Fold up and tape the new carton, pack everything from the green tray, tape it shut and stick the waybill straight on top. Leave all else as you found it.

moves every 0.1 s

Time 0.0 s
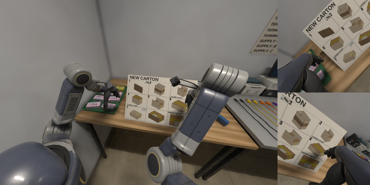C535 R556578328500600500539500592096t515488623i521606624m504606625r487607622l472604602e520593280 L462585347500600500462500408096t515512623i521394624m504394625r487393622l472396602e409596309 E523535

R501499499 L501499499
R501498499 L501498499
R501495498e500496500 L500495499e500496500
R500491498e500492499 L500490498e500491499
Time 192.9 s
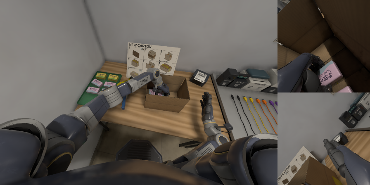C557 R586626321435500576576500565029t555604575i526643596m505653602r482645597l460623585e530629230 L543661349489599498402490514046t515484624i521422625m504422625r488423621l472424609e465598307 E503556

hold
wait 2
Lt500486498i500508499m500504499r500502500l500501500
Lt501500500i500501500m500501500r500501500l500501500
Lt500501500i500498500m500498500r500498500l500498500
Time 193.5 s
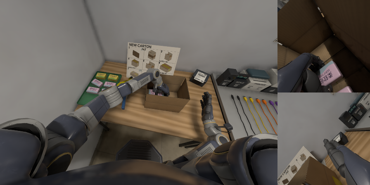C557 R586626321435500576576500565029t555604575i526643596m505653602r482645597l460623585e530629230 L543662349489599499402490514048t515485625i521422625m504422625r488423621l472424609e465598307 E503556

Lt500502500i500497500m500497500r500497500l500496500
Lt499502500i500496500m500496500r500495500l500495500
Lt500508500i500493500m500493500r500493500l500490500
Lt500506500i500495500m500495500
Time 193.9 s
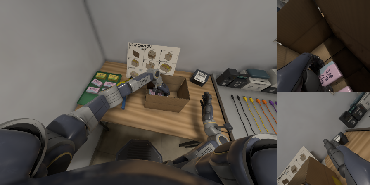C557 R586626321435500576576500565029t555604575i526643596m505653602r482645597l460623585e530629230 L543662349489599498402490514056t515488625i521417626m504417625r487418622l472418609e465598307 E503556

Li500498500
hold
Lt500499500
L499498499
L499496499
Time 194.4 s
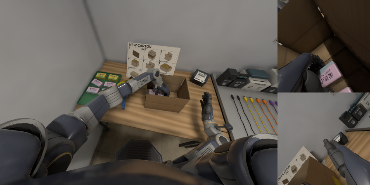C557 R586626321435500576576500565029t555604575i526643596m505653602r482645597l460623585e530629230 L543661349489599498402490514062t515492625i521415626m504414625r487414621l473412609e465598307 E503556

L499486499
L499472499e493491508
L499458499e491486511
L498446499e492482513
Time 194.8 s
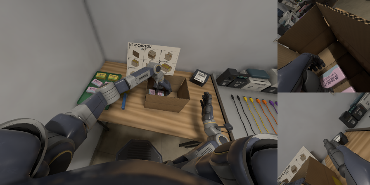C557 R586626321435500576576500565029t555604575i526643596m505653602r482645597l460623585e530629230 L543647349489599499402490514062t515491625i521415626m504414625r487414621l473412609e462595310 E503556

L499438499
L500435498
L499436498
L498441499
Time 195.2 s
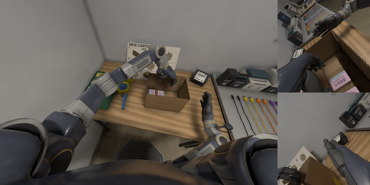C557 R586626321435500576576500565029t555604575i526643596m505653602r482645597l460623585e530629230 L543619348490599499402490514062t515491625i521415626m504414625r487414621l473412609e460585315 E503556

L491455500e496478508
L478476501499499501500
L465491503500495500500
L457498503501490500500
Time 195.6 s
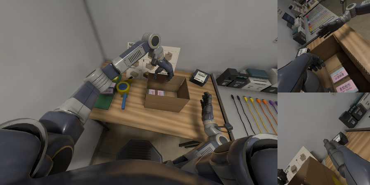C557 R586626321435500576576500565029t555604575i526643596m505653602r482645597l460623585e530629230 L532610349489599499401490509062t515491625i521415626m504414625r487414621l473412609e453581317 E503556

L451500503502486500500
L446500503502484500500e452516491
L441499504502482500500e450514487
L437499505502480500500e451514482
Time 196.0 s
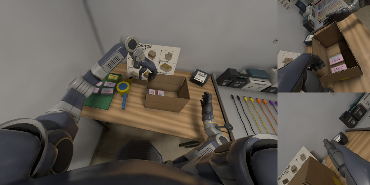C557 R586626321435500576576500565029t555604575i526643596m505653602r482645597l460623585e530629230 L508609351490599499402490482062t515491625i521415626m504414625r487414621l473412609e432588313 E503556

L432500507502479500500
L428501509502479500500
L426502509502478501500
L426504508503477501500e463513467
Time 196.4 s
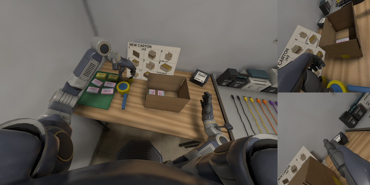C557 R586626321435500576576500565029t555604575i526643596m505653602r482645597l460623585e530629230 L476610355490600500414492450062t515491625i521415626m504414625r487414621l473412609e413596300 E503556

L425506508503477500500e466512464
L423508507502477500500e472513462
L423509507502477501500e479513464
L425510507503477501500e484512466
